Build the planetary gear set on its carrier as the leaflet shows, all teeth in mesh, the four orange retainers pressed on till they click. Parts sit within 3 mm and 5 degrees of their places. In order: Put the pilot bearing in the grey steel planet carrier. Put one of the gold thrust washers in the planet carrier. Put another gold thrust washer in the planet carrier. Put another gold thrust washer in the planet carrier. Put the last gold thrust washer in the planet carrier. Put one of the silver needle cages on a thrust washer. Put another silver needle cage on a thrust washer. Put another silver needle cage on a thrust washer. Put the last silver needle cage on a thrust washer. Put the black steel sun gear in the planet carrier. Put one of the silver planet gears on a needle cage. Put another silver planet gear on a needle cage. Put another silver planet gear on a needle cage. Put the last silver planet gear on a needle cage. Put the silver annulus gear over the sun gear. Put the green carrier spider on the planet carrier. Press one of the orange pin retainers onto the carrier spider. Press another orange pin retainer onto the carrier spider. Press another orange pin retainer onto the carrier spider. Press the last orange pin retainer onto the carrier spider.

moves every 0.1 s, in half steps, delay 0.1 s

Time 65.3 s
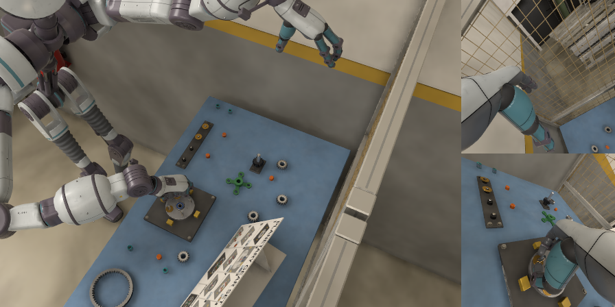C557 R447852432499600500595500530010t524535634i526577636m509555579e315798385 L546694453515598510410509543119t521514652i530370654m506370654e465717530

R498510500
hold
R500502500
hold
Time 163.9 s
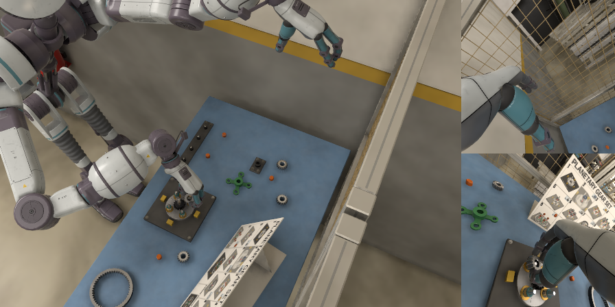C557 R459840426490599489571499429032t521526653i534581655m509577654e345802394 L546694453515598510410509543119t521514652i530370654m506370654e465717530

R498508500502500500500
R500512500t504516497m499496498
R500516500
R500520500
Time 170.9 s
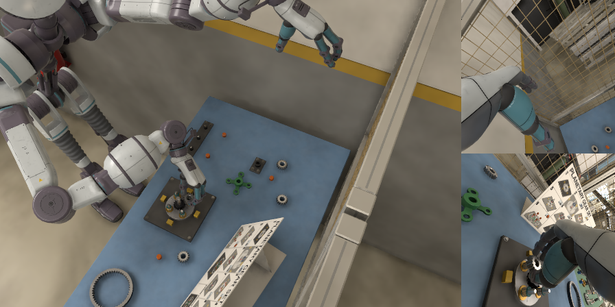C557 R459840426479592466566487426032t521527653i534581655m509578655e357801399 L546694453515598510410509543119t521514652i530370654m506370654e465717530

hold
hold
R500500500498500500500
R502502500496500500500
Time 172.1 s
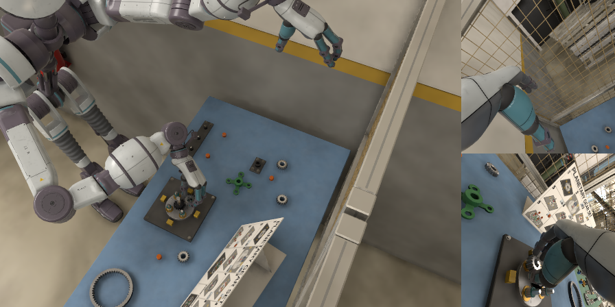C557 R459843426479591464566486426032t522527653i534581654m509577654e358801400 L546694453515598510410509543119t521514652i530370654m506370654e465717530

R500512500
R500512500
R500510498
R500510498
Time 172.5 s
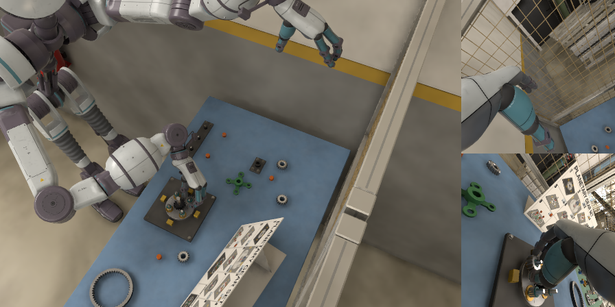C557 R459845426479591464566486426032t522526653i534580654m509577654e357802400 L545694453515598510410509543119t521514652i530370654m506370654e465717530

R500508498
hold
R500500498
hold
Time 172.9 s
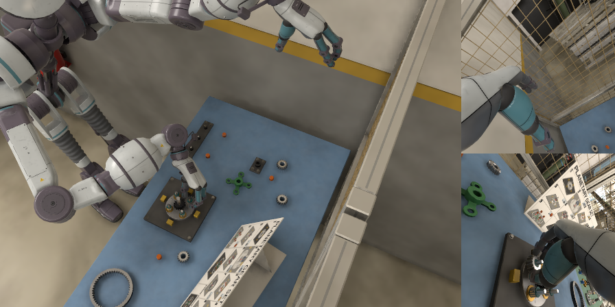C557 R459845426480591464566485426032t522526653i534580654m509577654e357802400 L545694453515598510410509543119t521514652i530370654m506370654e465717530

hold
hold
Rt501516497m500498499
hold
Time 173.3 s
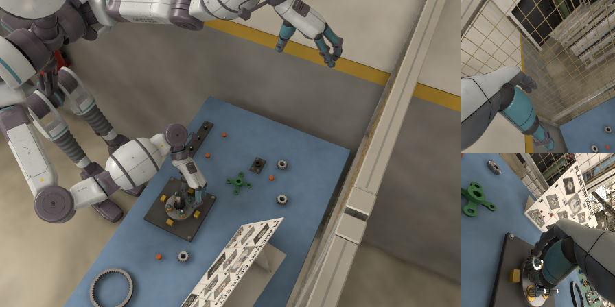C557 R459845426480591464566486426032t522526653i534580654m509577654e357802400 L546694453515598510410509543119t521514652i530370654m506370654e465717530

Rt501509499i499494499m500499500
R500500498t500501500i500499500m500499500
Rt501500500i500501500m500501500
Rt501500500
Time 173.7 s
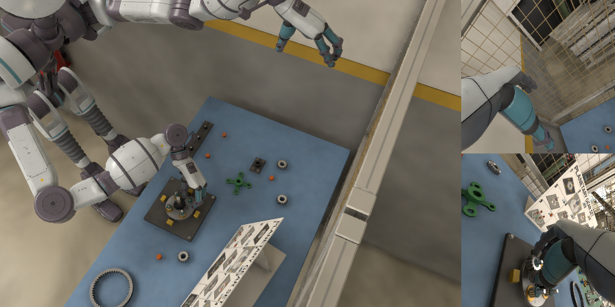C557 R459845426480591464566486426034t522525653i534581655m509577654e357802400 L546694453515598510410509543119t521514652i530370654m506370654e465717530

Rt500500499i500501500m500502500
Rt500499500i500501500m500502500
R500494500t500496500i500505500m500505500
R500482500t499496500i500509500m500509500
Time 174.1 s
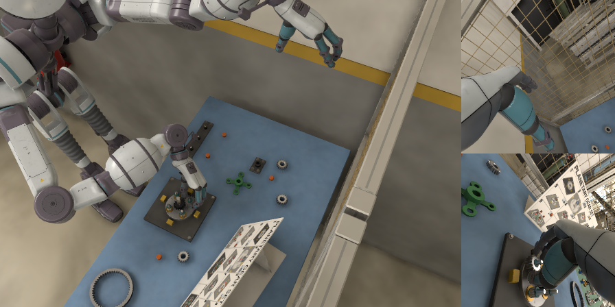C557 R459845426479591464566486426038t522523653i534583655m509579654e357802400 L546694453515598510410509543119t521514652i530370654m506370654e465717530

R500462500t499498500i500507500m500510501
R500442500t499502500
R500428490502500498500t499503500m500503500e502468486
R496426466506502496500t500504500e486462476
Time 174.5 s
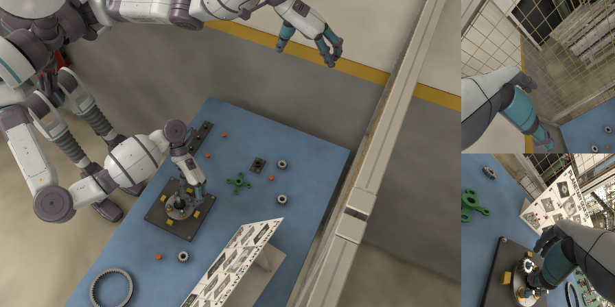C557 R459837426480591464566486426048t522521653i534590655m509590655e358800399 L546694453515598510410509543119t521514652i530370654m506370654e465717530

R493442436510504494500t500499500i500503500m500504500e462468468
R489468408514506492500t500497500i500505500m500506500e440482463
R487496392516506490500t500497500e424494463
R487520390518506488500e418502467
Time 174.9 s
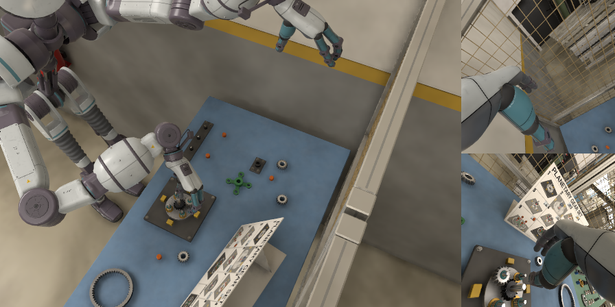C557 R458827413483594472563488423053t521521653i534594655m509594654e351794394 L546694453515598510410509543119t521514652i530370654m506370654e465716530

R489534392518504488500e420508473
R489546398518504488500e424512479
R487548402518506486500e430512483
R489546410518506486500e438510487
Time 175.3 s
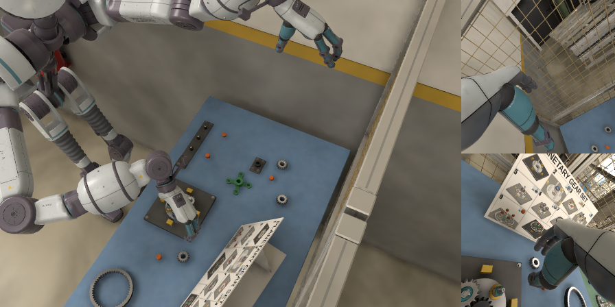C557 R456834392489598484560494420055t521521653i534595655m509596654e336795388 L546694453515598510410509543119t521514652i530370654m506370654e465717530

R491542422516506486500e448510491
R493540438514504488500
R493534456512504490500
R496528476510504492500
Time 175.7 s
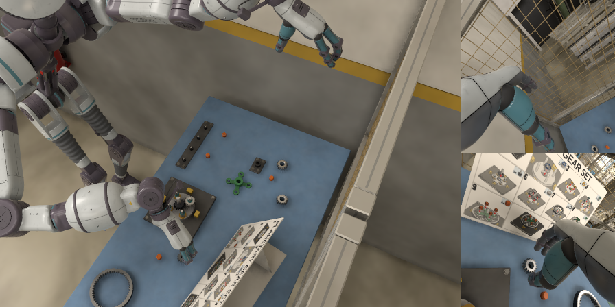C557 R454842378497600496557499418055t521521653i534595655m509596654e326797386 L545694453515598510410509543119t521514652i530370654m506370654e465717530

R498518490506502494500
R500510498
hold
hold
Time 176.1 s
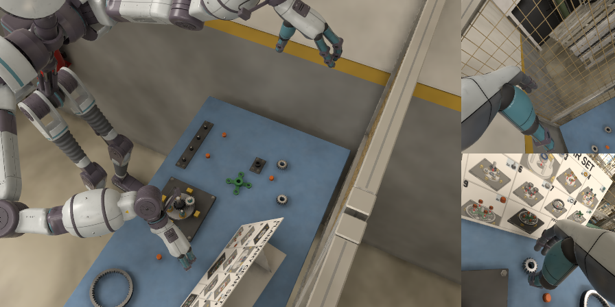C557 R454845376500600500556500417055t521521653i534595655m509596654e323799387 L546694453515598510410509543119t521514652i530370654m506370654e465717530

hold
R502512500500514500500
R504524500502524500500
R506538502502520500500
R504542502t500503500i500498500m500498500
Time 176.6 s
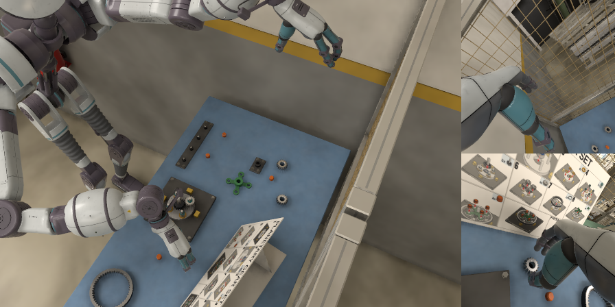C557 R454848376500600500549500413055t521521653i534595655m509596654e325800388 L545694453515598510410509543119t521514652i530370654m506370654e465717530

R500536500t500506500i500495500m500495500
R498522500t500506500i500495500
R500506500t500505500i500495500m500495500
Rt500499500i500495500m500495500
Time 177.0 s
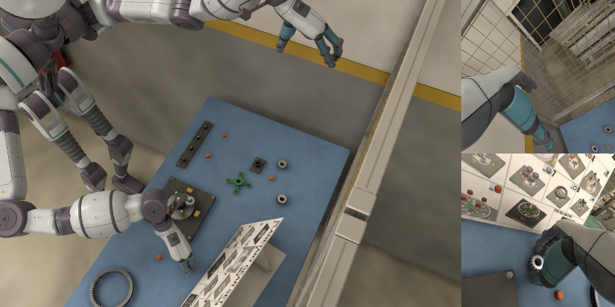C557 R455854376500600501546501411046t522525653i534592655m509592654e326803389 L546694453515598510410509543119t521514652i530370654m506370654e465717530

Ri500495500m500495500
Ri500494500m500495500
Ri500494500m500495500
Ri500494500m500495500
